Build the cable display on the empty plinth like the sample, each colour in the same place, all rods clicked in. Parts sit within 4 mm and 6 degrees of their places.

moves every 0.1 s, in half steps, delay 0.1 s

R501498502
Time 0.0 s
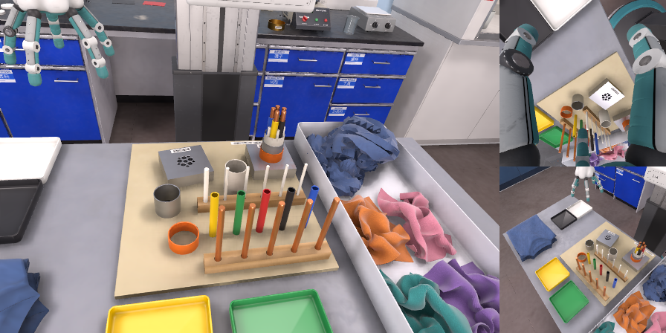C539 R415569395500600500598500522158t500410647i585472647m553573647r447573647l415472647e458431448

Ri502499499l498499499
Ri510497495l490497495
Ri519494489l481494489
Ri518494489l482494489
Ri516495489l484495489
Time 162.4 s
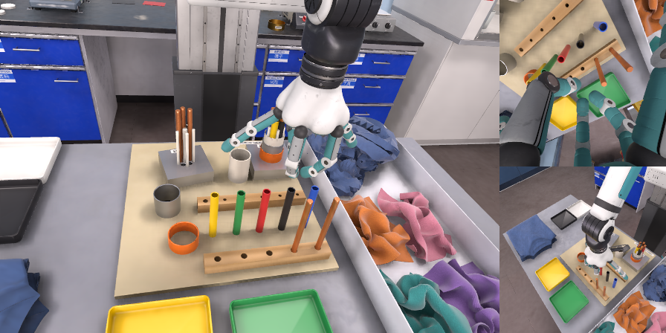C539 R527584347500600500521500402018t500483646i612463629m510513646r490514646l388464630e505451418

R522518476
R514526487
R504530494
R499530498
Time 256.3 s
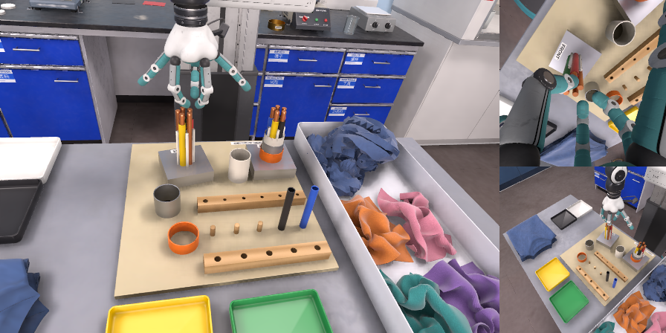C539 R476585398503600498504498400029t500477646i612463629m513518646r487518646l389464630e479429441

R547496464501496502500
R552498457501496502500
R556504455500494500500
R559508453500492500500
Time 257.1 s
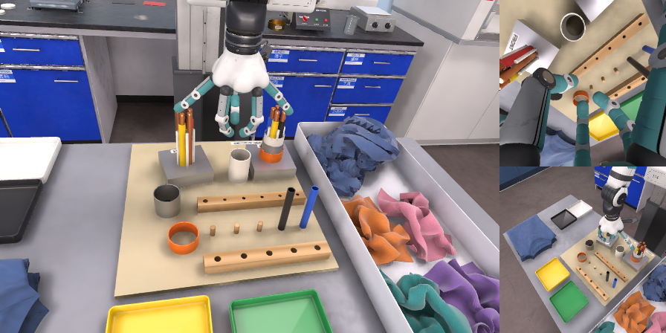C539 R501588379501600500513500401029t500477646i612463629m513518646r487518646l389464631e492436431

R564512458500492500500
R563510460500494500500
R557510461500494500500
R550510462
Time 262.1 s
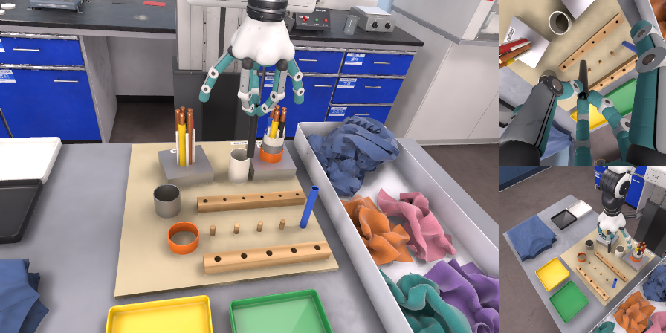C539 R505571375502600499513499401010t500487646i589471645m508511646r493511647l411470644e494431439

R444460536500508500500
R442462537500506500500
R442466537502506499500
R444472536502506499500
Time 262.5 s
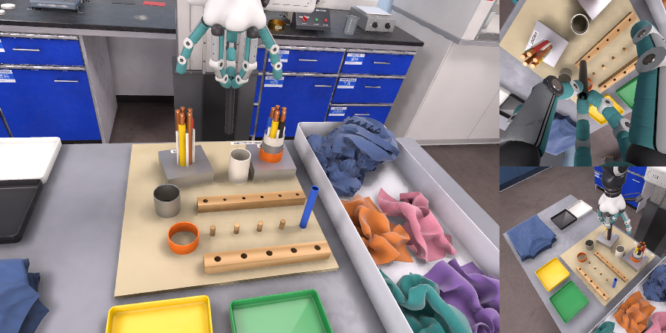C539 R493563383502600499508499400010t500487646i589471645m508511646r493511647l410470644e488425450

R448478534500504500500
R451484533500504500500
R454490534
R459494531
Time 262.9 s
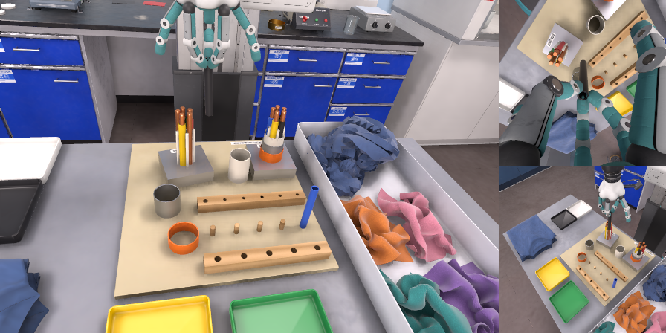C539 R482559390503600499505499400010t500487646i589471645m508511646r493511647l410470644e484422459

R465496528
R469502524501500502500
R474506519
R482512513r505492494l501501501
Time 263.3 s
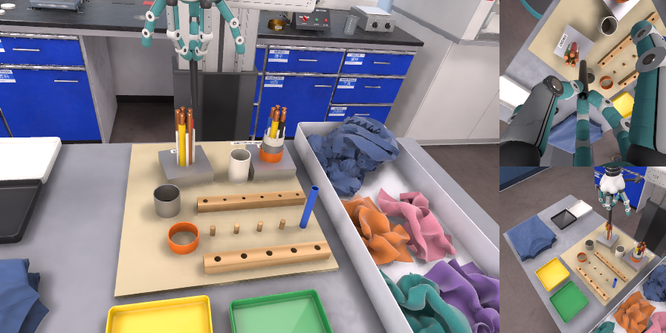C539 R475559396503600499505499400010t500487646i589471645m508511646r493511647l410470644e483421464

R490516507
R495516503
R498512501
hold
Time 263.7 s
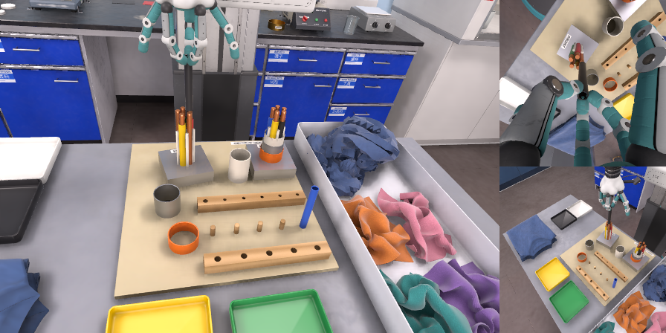C539 R473562397502600500505499400010t500487646i589471645m508511646r492511646l411471645e482421462

hold
hold
R500500504
R502500504
R502500504
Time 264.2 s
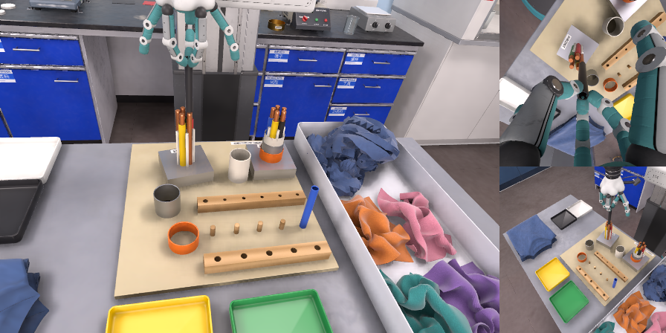C539 R474563397502600500505499400010t500487646i589471645m508511646r492511646l411471645e482422461

R500502504501500502500
R499502503
R498502501
hold
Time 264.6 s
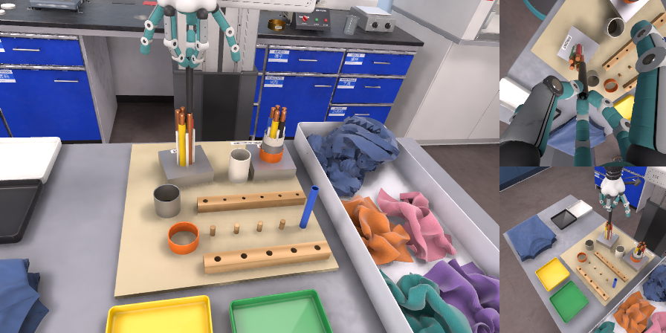C539 R474563398501600500505500400010t500487646i589471645m508511646r492511646l411471645e482422461

hold
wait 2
R501502502
R500504500
R498504501m496492495r506493495
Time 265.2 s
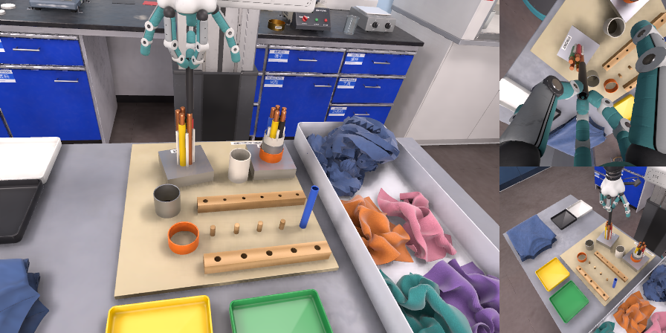C539 R474564398501600500505500400010t500487646i589471645m508511646r492511646l411471645e482422461

R498504501
R498504501
R499504503
R499506503
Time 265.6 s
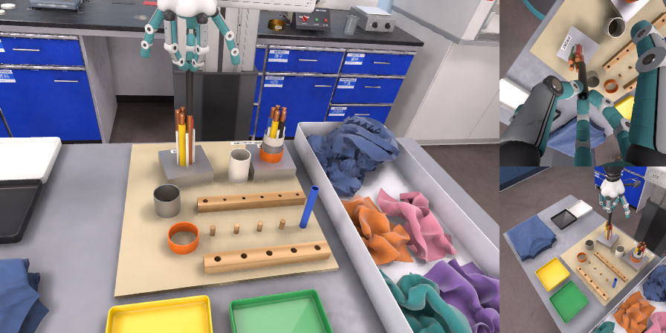C539 R474565397501600500505500400010t500487646i589471645m508511646r493511646l411471645e482422459

R499508503
R498510501
R496510502
R496510502
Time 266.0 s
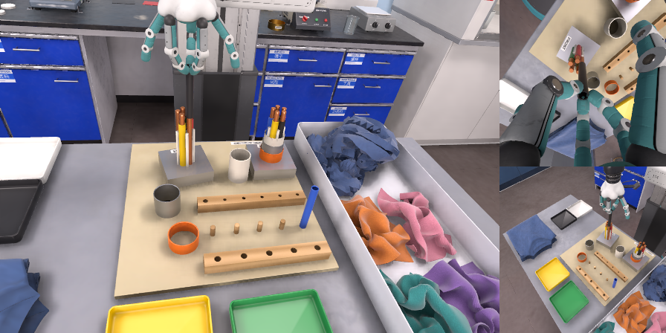C539 R474567398501600500505500400010t500487646i589471645m508511646r493511646l411471645e482423458

R498510501
R498510501m494493495r505492495
R498510501
R499510503
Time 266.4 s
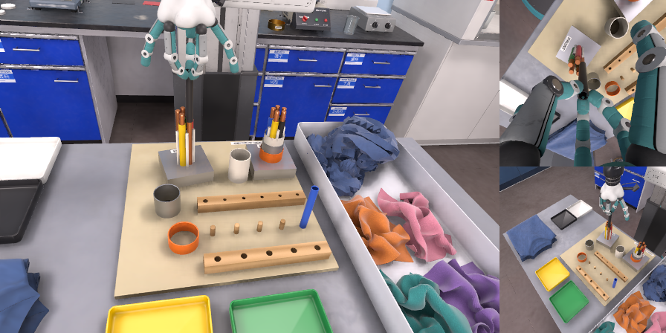C539 R474570398501600500505500400010t500487646i589471645m508511646r493511646l411471645e481423455

R499510503
R499510503
R501510502
R501510502
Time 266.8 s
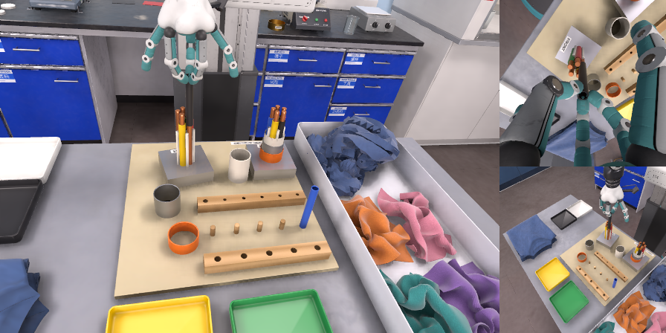C539 R474572398501600500505500400010t500487646i589471645m508511646r492511646l411471645e481424453

R499512503
R499512503
R498510501
R498510501
